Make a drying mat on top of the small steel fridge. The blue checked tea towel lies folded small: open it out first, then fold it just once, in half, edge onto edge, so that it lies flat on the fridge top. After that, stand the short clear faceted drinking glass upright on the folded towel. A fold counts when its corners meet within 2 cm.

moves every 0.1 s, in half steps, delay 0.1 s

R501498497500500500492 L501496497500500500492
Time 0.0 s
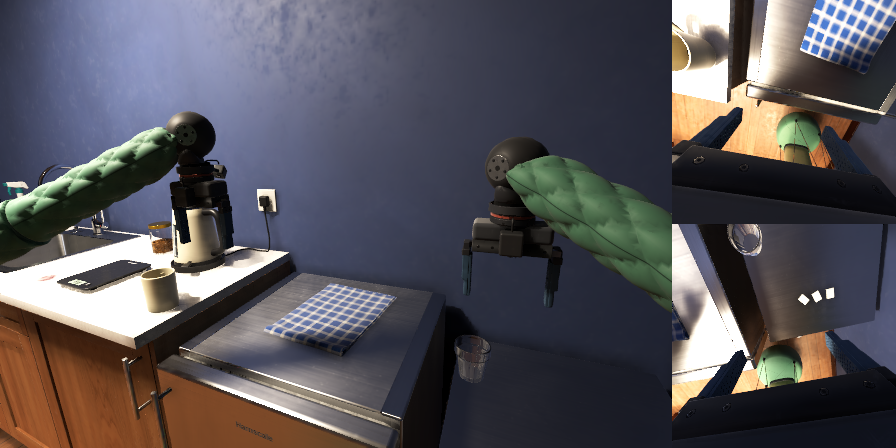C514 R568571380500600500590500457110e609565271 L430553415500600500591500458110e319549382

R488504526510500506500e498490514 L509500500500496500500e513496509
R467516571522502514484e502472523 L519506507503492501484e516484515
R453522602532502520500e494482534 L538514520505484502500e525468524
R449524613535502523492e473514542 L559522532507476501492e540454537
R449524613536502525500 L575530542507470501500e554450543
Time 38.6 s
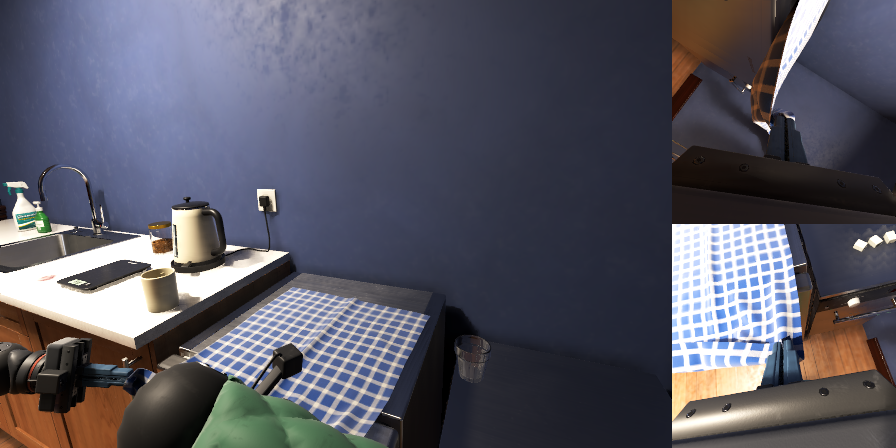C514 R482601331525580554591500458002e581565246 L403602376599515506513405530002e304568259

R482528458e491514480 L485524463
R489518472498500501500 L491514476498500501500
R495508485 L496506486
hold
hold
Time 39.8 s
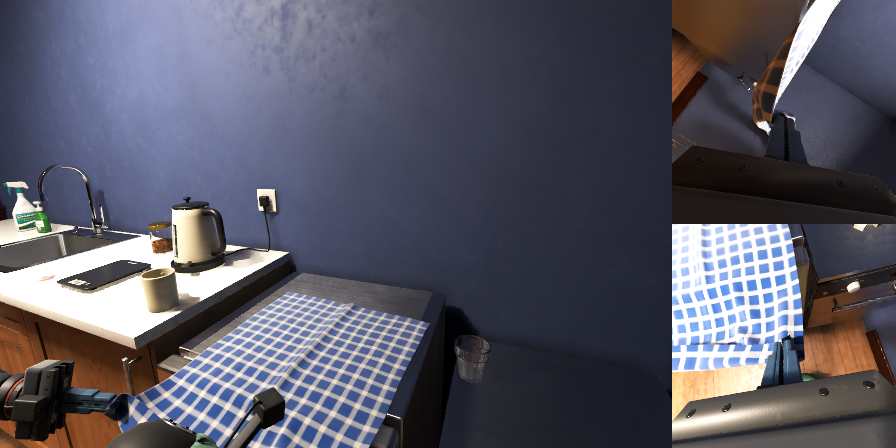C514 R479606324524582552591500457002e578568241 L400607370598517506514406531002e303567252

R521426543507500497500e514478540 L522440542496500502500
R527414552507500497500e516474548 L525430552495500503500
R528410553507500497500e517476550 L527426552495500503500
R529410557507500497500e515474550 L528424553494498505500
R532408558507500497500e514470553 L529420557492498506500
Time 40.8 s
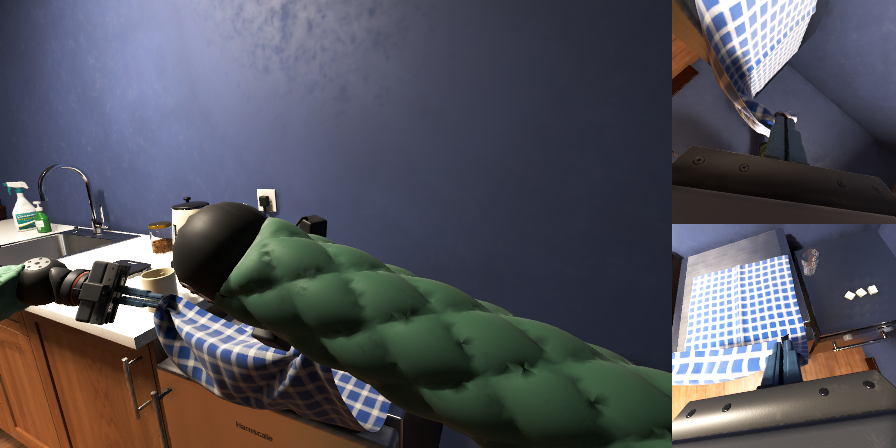C514 R493565353529575560590500456002e585554265 L414573398596526505521413545002e293558288

R535418563505502497500e508462554 L532422562487494510500
R535416565505502497500e506460555 L533418564487494510500
R535420565505504497500e504460551 L532422562486494509500
R530432554e504464545 L528432553488496508500
R522448542 L522448541490496507500
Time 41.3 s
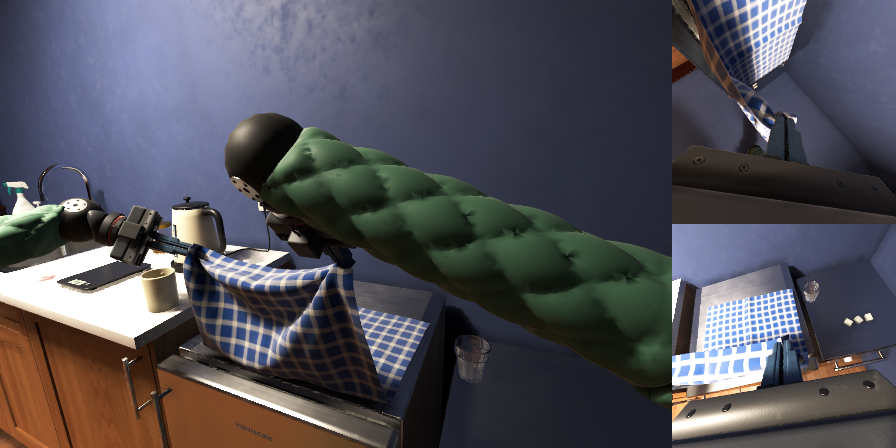C514 R501545372532572562589500454002e587545278 L422553416593535506526422556002e291547315

R518478533 L516476530491496509500
R519506531501500502500 L516502528491498509500
R522536536497500504500 L520530533487498510500
R529554546495500503500e498504496 L524546542485496514500
R530564554493500503500e496504500 L529552551483494515500
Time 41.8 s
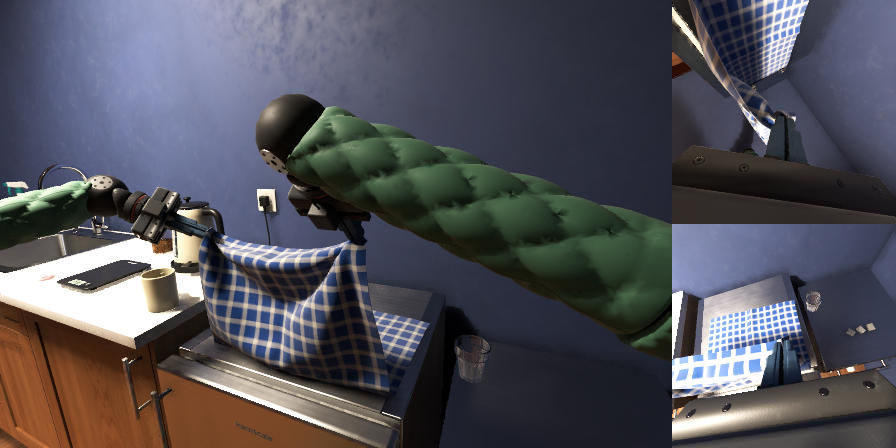C514 R507543383532572561588500453002e588542281 L427550426590543504531430565002e295542330

R532568558494500505500e492506502 L528556553481494516500
R532570558492500506500e489508505 L529556551482494518500
R531568556492500506500e488508508 L528554549482494518500
R531568556494498505500e485508511 L528554549482494518500
R533566555493498503500e483508515 L526554550484496517500
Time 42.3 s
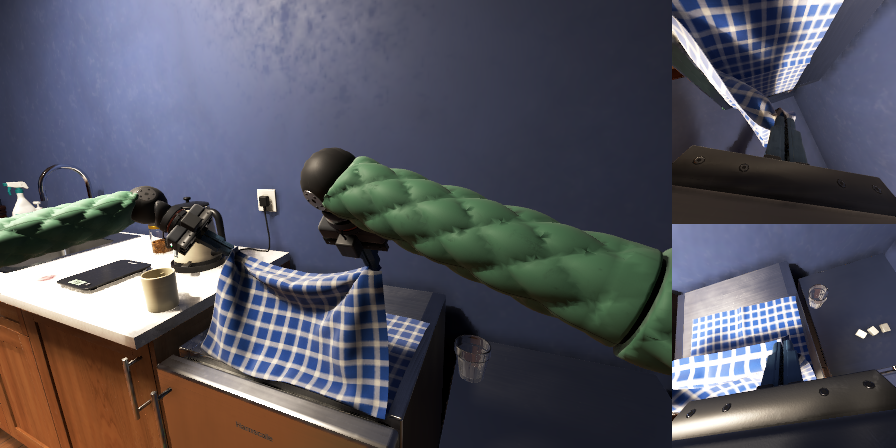C514 R515561399530578555588500453002e586543281 L435566440583556499536447577002e307544344

R532564553493500503500e481506520 L527550547485496516500
R529562552495500504500e478506524 L527548547486496513500
R527562552495500504500e476506525 L526548545490496511500
R528560549495500503500 L525546543492498511500
R528556549495500503500 L522544541492498511500
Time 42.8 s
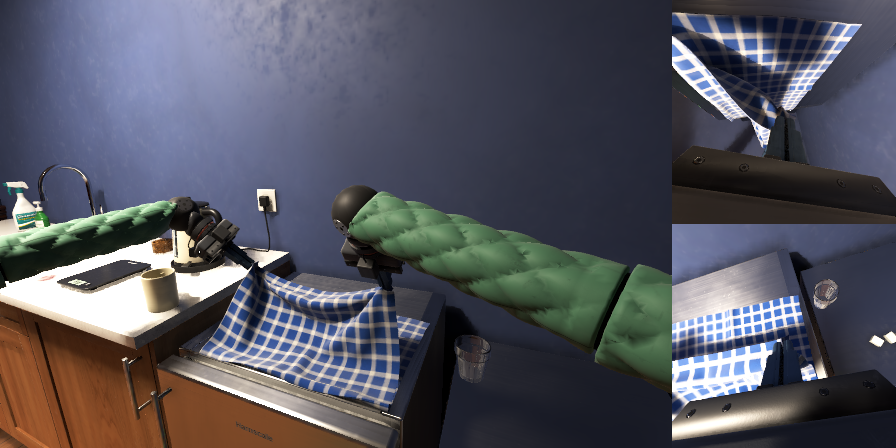C514 R523579414527582550588500453002e583545284 L442580454576565494539463584002e323546356

R528556549497498504500 L524546542492498511500
R529556551497498504500 L524546542494498510500
R528556549496500502500 L523542540494498510500
R527554547495500503500e465498543 L523542540494498510500
R524548542e469494541 L520538537494498510500
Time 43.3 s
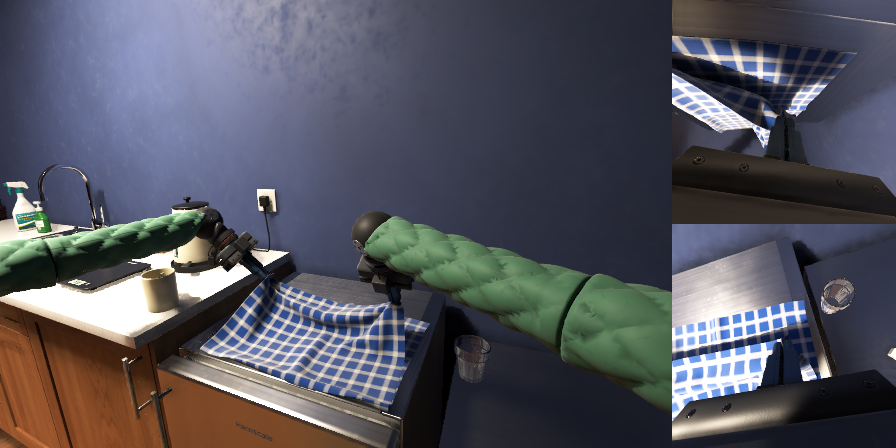C514 R530594428525585547588500453002e576546290 L448593465570570489541473587002e339547365

R518534533499500503500 L516528525494498507500
R512522521499500503500 L510516517
R505508506 L503506505499500503500
R502498499500500500500 L501498497501500502500
hold
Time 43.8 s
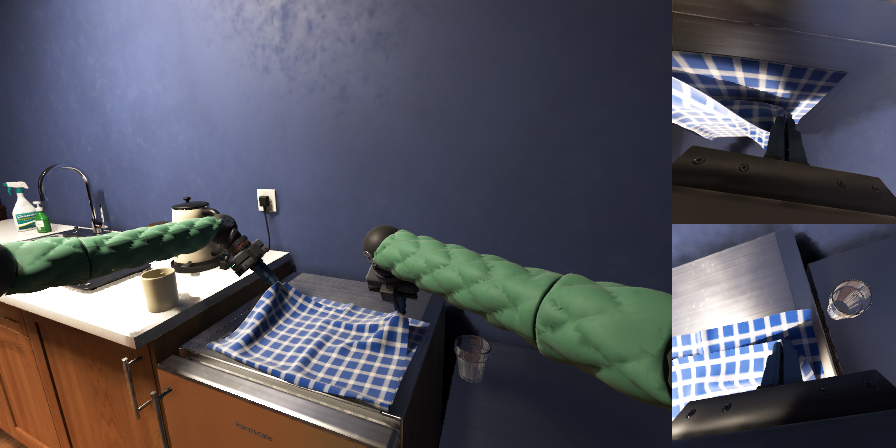C514 R534604436523586545588501453002e572546295 L451601473567573486541479588002e349546370

R501496497 L501496497
hold
hold
L502498499
R502496499
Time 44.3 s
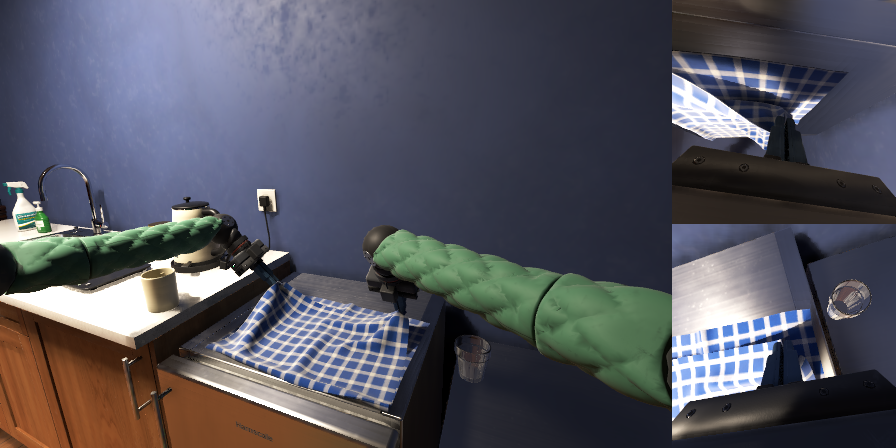C514 R534604436523586545588500453002e572546295 L451601472566574487541479588002e349546370

hold
R501496497
L499496498
hold
hold
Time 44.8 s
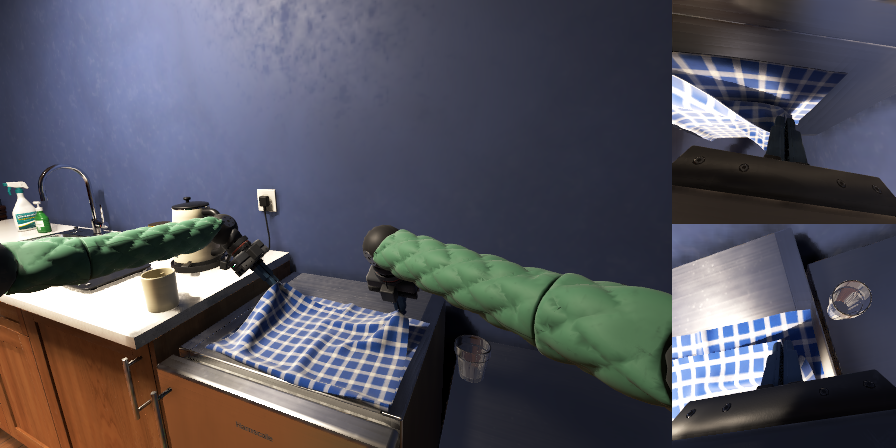C514 R534604436523586545588500453002e572546295 L451601473566574487541479588002e350546370

hold
R497488488 L498488490502500499500
R491474480502500499500 L493478481503500496500
R483456464504500498500 L485464469506500493500
R477442451505500497500 L481454460507502492500
R474432441505500497500e523494483 L478442453511502490500
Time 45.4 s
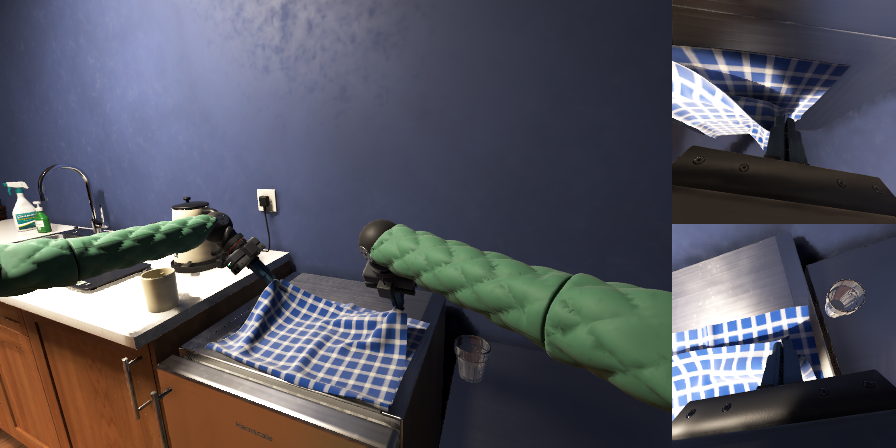C514 R532598431524585546588500453002e574546293 L449596469569572489541475588002e344547368

R473426440507500497500 L478438449510502489500
R473426440507500497500 L478440449509502487500
R471428439505500497500 L479442450510502489500
R474426441505500496500e516490492 L478440453512502488500
R478428449505500496500e514488498 L480440458512502488500
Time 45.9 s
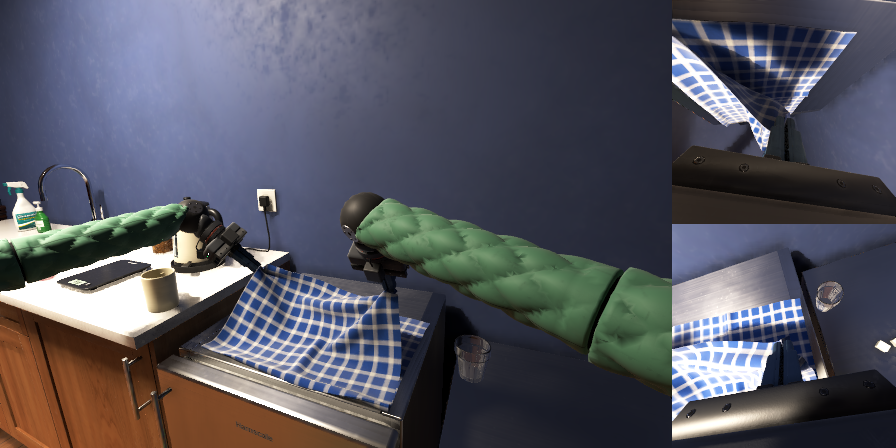C514 R524579416526582551588501453002e582545285 L443581456575566494539462584002e327547358

R480428454507500497500e511488499 L483440464514504487500
R483430459507500497500e508488503 L487440468514504487500
R485428463507500497500e508486507 L489438472514504487500
R485430467507502497500e505486511 L488440475514502487500
R486430467507502497500 L489440477514502487500
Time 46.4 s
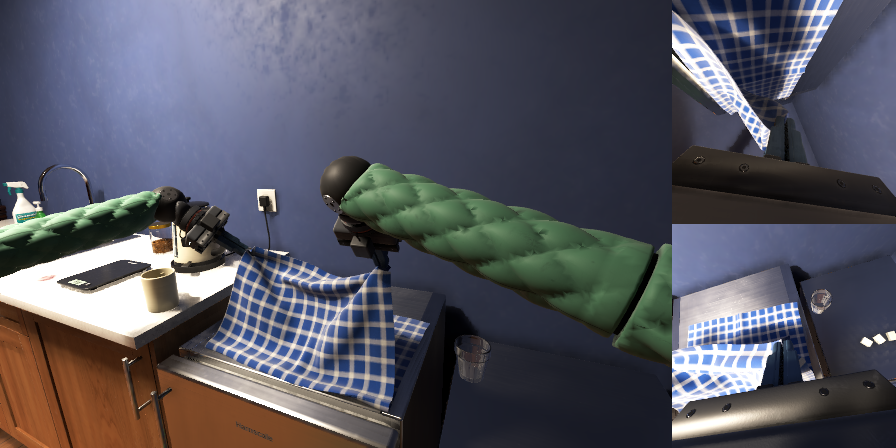C514 R519561405529577556588501453002e587542282 L439566448582557500536448577002e315546350

R488438470505500496500 L490448478515504489500
R491454476503500496500 L493460481511504490500
R495468485504500498500 L496472486506502495500
R498486492 L498488492503500496500
L501492497
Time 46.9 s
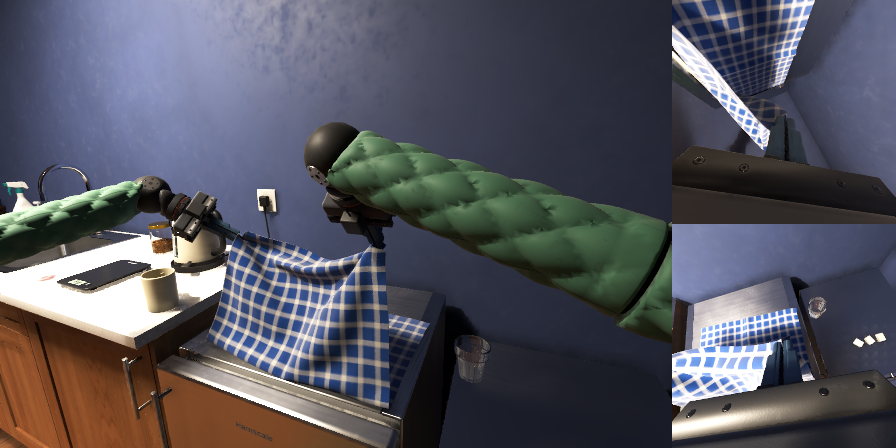C514 R516549400531574559588500453002e588539283 L437556444586551503534438571002e309545345

R501498497 L501496497
hold
hold
R500496496
R500494496 L500494496
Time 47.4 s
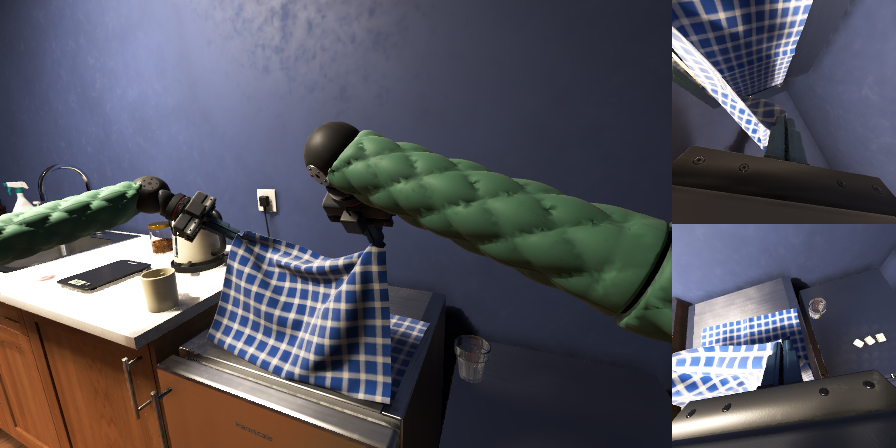C514 R516549400531574559588500453002e588539283 L437556444587550504533438571002e309545345

R501494493 L502494495
hold
hold
L500496496
hold
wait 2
